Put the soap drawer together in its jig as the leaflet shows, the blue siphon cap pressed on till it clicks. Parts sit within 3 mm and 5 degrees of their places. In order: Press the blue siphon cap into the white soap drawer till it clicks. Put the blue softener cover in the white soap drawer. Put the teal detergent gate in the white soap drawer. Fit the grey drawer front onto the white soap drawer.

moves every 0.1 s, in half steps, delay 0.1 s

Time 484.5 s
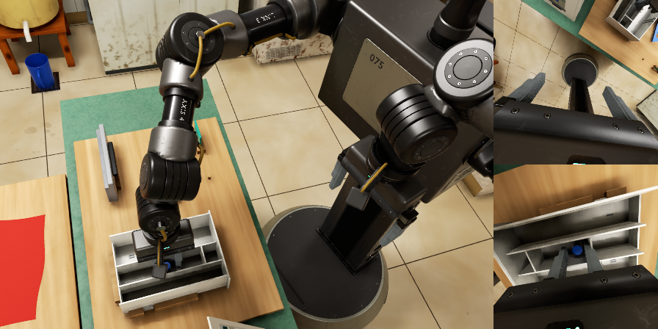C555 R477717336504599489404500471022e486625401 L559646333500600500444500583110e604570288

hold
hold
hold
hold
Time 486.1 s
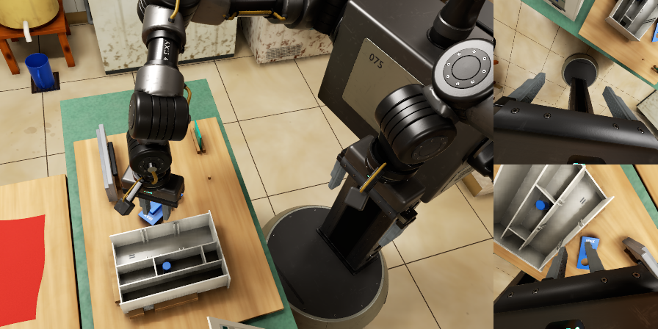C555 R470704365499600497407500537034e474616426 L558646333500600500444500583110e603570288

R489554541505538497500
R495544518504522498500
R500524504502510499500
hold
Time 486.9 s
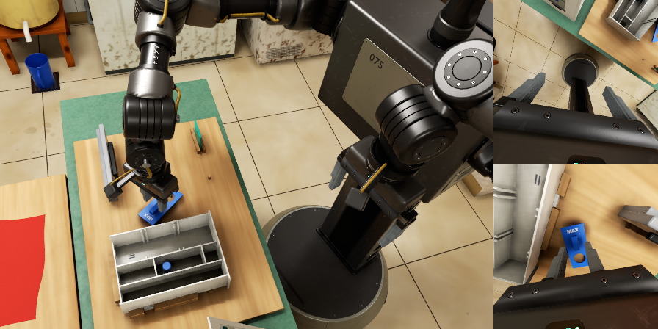C555 R468714373501600501419500558034e472623429 L558646333500600500444500583110e603570288

R502518499498502501500
R503524501
R500524500
R498518501499500503490
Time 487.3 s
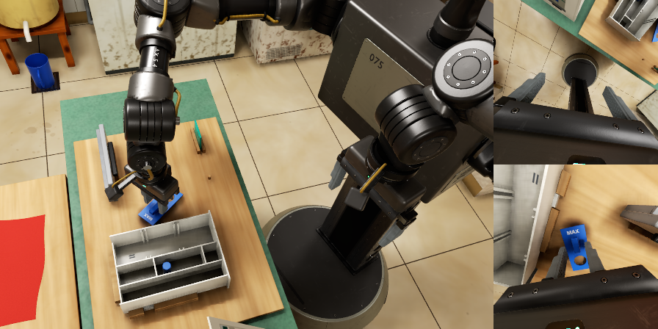C555 R468717373500600500419500559034e471625429 L558646333500600500444500583110e603570288

R500512500
R500506500500500500500
hold
R500500500
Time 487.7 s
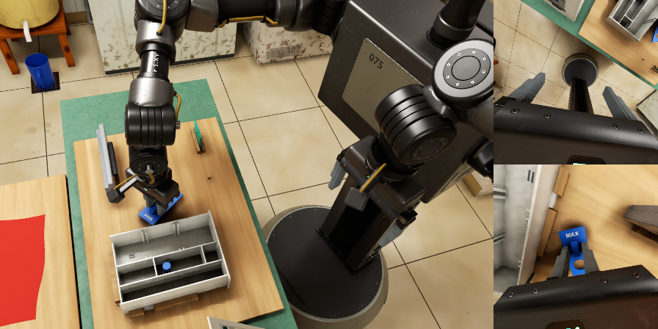C555 R468719373500600500419500559024e471627429 L558646333500600500444500583110e603570288

hold
R500500500500500500476
hold
hold
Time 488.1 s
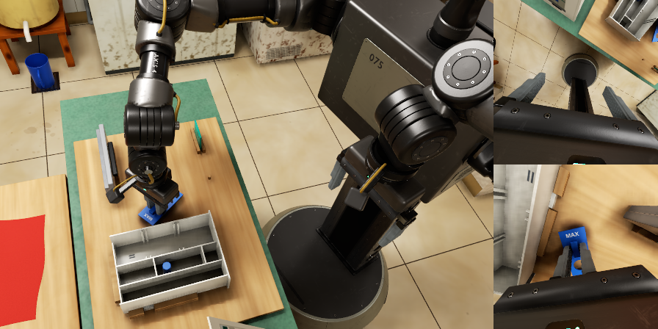C555 R468719373500600500419500559011e471627429 L558646333500600500444500583110e603570288

hold
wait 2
R503484501
R503468501
R500454500500502500500e503466505
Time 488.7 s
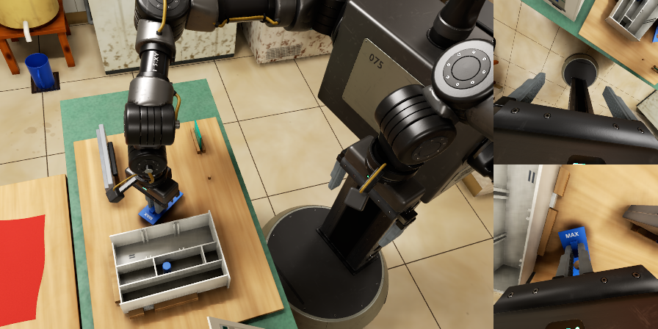C555 R468716373500600500419500559010e471625429 L558646333500600500444500583110e603570288

R501448497500504500500e505460502
R504438489500512500500e513444491
R510434475500520500500e519442480
R517442454500528500500e526452458
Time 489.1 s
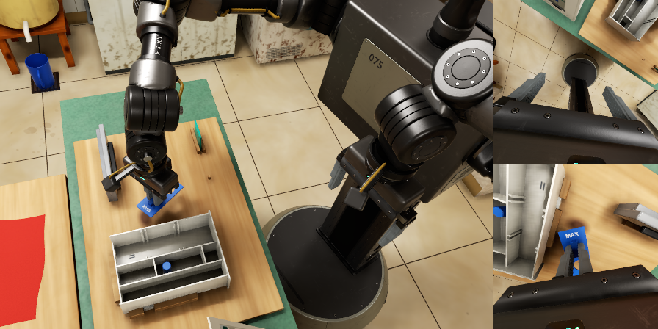C555 R468705370500600500424500565010e474615428 L558646333500600500444500583110e604570288

R525460437500532500500e533466439
R527478424500534500500e535484427
R526492422500536500500e535498427
R526504422500536500500e535514427
